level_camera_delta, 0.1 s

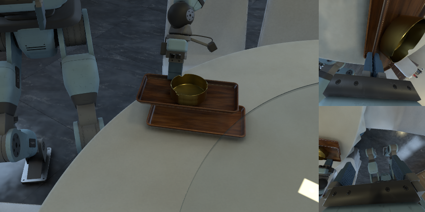R -292 335 653, 0 100 0, -98 0 -18, 94. L 51 591 830, -8 84 -53, -15 -54 -83, 4. Camera 678, 1 65 76, 100 -1 0

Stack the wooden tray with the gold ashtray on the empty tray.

R500500500 L500507500500500500496
